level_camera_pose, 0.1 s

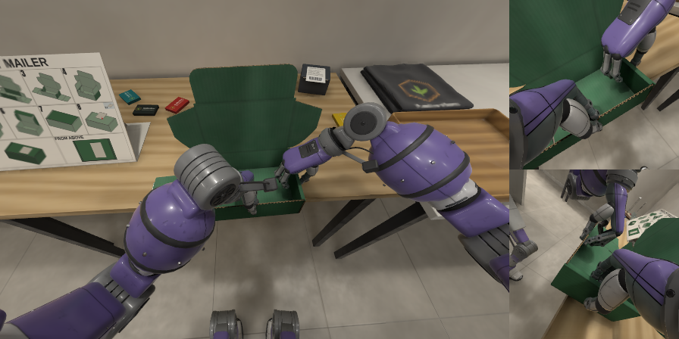R 105 431 263, -2 100 3, -100 -1 -8, 24, tips 15 27 124, 24 66 126, 6 66 126, -9 38 64. L -4 424 186, 23 93 -28, -1 -29 -96, 0, tips 16 -39 124, 23 -52 126, 5 -52 125, -10 -43 56. Base. Head 0 55. Camera 1261, 0 82 58, 100 0 0
R526608316498600503400499492024t500500500i500500500m500500500r500500500 L499606296523593472499471404000t500500500i500500500m500500500r500500500 B500500500 E500500

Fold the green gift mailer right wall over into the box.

R526605316500600500400500492034t500494500i500507500m500506500r499505513 L499606297523593471499471404000t507466482i496517493m500508496 E501499
